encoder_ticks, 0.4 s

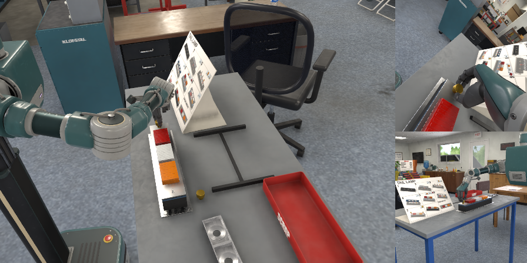R joints 82 19 -98 90 104 -49 -39, 471 137 91, 1 0 -100, -19 98 0, 19, tips 14 30 124, 24 65 126, 6 63 125, -10 43 56, -22 42 51. Torso joints 733. Base. Camera 569 -887 828, 4 78 -62, 99 -9 -5
2984,2261,938,3071,3234,1496,1609,19,14,30,124,24,65,126,6,63,125,-10,43,56,-22,42,51,733,0,0,2048

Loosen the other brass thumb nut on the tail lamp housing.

2933,2100,1031,2791,3365,1083,998,4,18,52,116,21,49,120,6,52,121,-11,43,56,-21,41,52,733,0,0,2048
